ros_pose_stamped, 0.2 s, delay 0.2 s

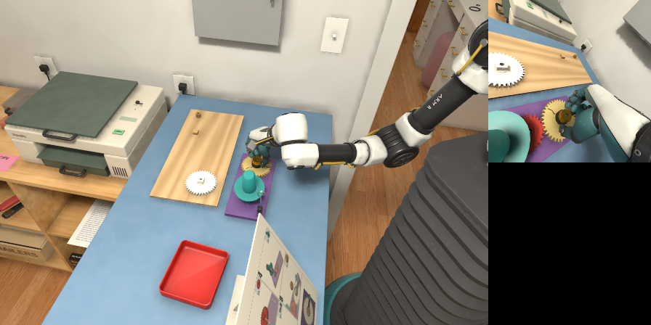R 428 -412 56, 1 -4 -100, 23 -97 4, 34, tips 15 22 125, 24 71 125, 6 71 125, -10 40 66, -21 39 60. Base. Camera 700 273 783, -22 -67 -71, -95 30 2
pose: {position: {x: 0.4283, y: -0.4116, z: 0.0560}, orientation: {x: 0.993, y: 0.117, z: 0.001, w: 0.020}}
gripper: {position: 0.0345}
thumb: {thumb_x: 0.0153, thumb_y: 0.0220, thumb_z: 0.1246}
index: {index_x: 0.0236, index_y: 0.0715, index_z: 0.1252}
middle: {middle_x: 0.0060, middle_y: 0.0715, middle_z: 0.1254}
ring: {ring_x: -0.0097, ring_y: 0.0402, ring_z: 0.0659}
little: {little_x: -0.0213, little_y: 0.0389, little_z: 0.0599}
base: {forward: 0.0000, left: 0.0000, turn_left: 0.000}

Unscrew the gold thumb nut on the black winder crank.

pose: {position: {x: 0.4300, y: -0.4121, z: 0.0553}, orientation: {x: 0.991, y: 0.132, z: 0.003, w: 0.016}}
gripper: {position: 0.0135}
thumb: {thumb_x: 0.0163, thumb_y: 0.0408, thumb_z: 0.1202}
index: {index_x: 0.0228, index_y: 0.0627, index_z: 0.1236}
middle: {middle_x: 0.0060, middle_y: 0.0617, middle_z: 0.1227}
ring: {ring_x: -0.0097, ring_y: 0.0402, ring_z: 0.0638}
little: {little_x: -0.0213, little_y: 0.0389, little_z: 0.0579}
